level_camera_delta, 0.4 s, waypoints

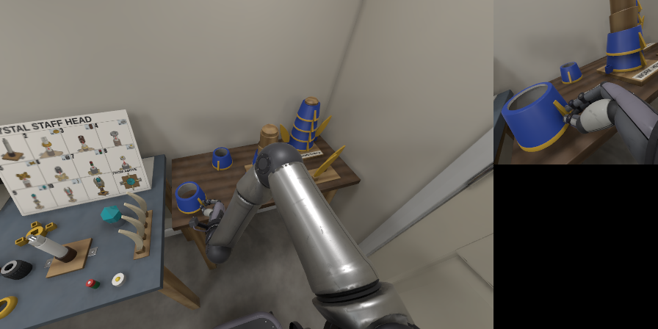R -152 572 352, -74 43 53, 58 -1 82, 1, tips 12 30 104, 20 44 106, 5 45 105, -9 35 47. Base. Head -15 46. Camera 628, 0 72 69, 100 0 0

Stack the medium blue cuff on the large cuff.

R565360526504534502499t507539474i493476486m499482488r500501500
